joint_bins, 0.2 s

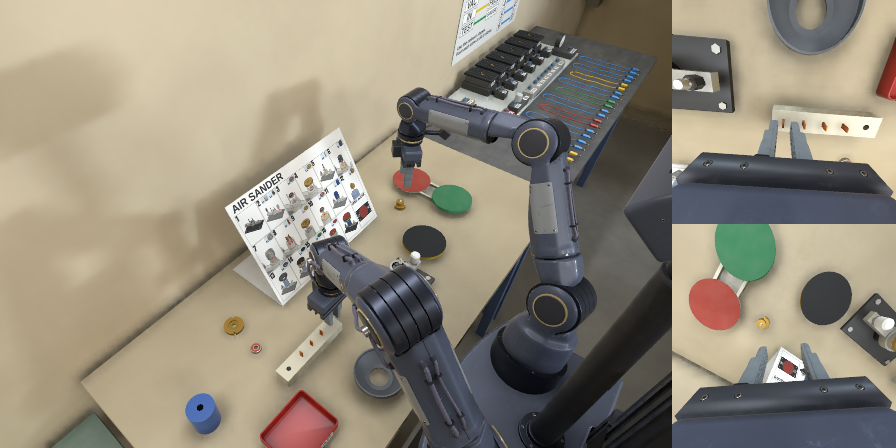R joints 11 33 5 63 -23 83 -46, 549 -353 173, -1 0 -100, -67 74 1, 47. L joints -29 35 -11 97 -15 56 28, 459 79 74, 0 0 -100, 1 100 0, 17. Torso joints 480. Base. Camera 89 508 969, 44 -54 -72, -77 -63 -1

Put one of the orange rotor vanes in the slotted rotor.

138 145 125 102 129 132 116 107 128 128 128 128 128 128 128 40 128 128 128 128
